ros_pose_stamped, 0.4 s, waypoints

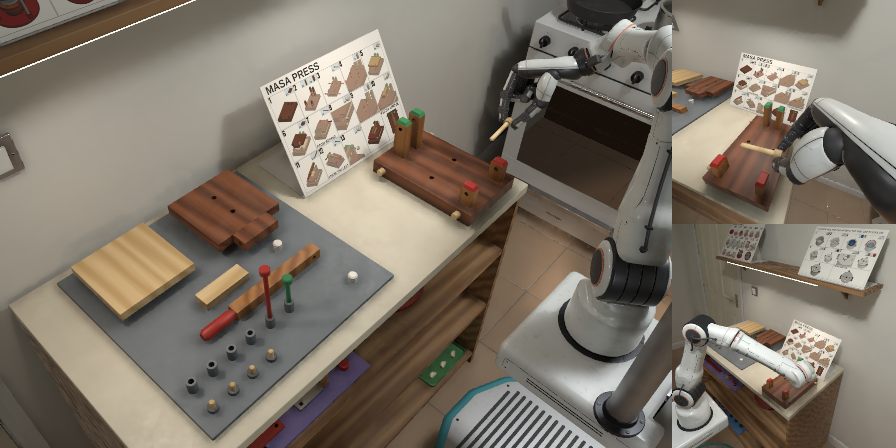R 499 -262 200, 7 47 -88, 99 6 11, 2, tips 21 49 176, 23 81 178, 9 64 89, -14 61 79, -31 59 72. Base. Camera -80 916 1070, 50 -50 -71, -70 -71 1
pose: {position: {x: 0.4987, y: -0.2622, z: 0.2003}, orientation: {x: -0.653, y: -0.716, z: -0.204, w: 0.136}}
gripper: {position: 0.0023}
thumb: {thumb_x: 0.0213, thumb_y: 0.0487, thumb_z: 0.1763}
index: {index_x: 0.0225, index_y: 0.0810, index_z: 0.1783}
middle: {middle_x: 0.0094, middle_y: 0.0637, middle_z: 0.0891}
ring: {ring_x: -0.0143, ring_y: 0.0608, ring_z: 0.0795}
little: {little_x: -0.0310, little_y: 0.0591, little_z: 0.0721}
base: {forward: 0.0000, left: 0.0000, turn_left: 0.000}

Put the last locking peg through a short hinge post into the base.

pose: {position: {x: 0.4898, y: -0.3590, z: 0.1320}, orientation: {x: -0.661, y: -0.695, z: -0.232, w: 0.161}}
gripper: {position: 0.0000}
thumb: {thumb_x: 0.0249, thumb_y: 0.0734, thumb_z: 0.1681}
index: {index_x: 0.0267, index_y: 0.0563, index_z: 0.1682}
middle: {middle_x: 0.0093, middle_y: 0.0630, middle_z: 0.0897}
ring: {ring_x: -0.0147, ring_y: 0.0609, ring_z: 0.0794}
little: {little_x: -0.0304, little_y: 0.0591, little_z: 0.0721}
base: {forward: 0.0000, left: 0.0001, turn_left: 0.000}
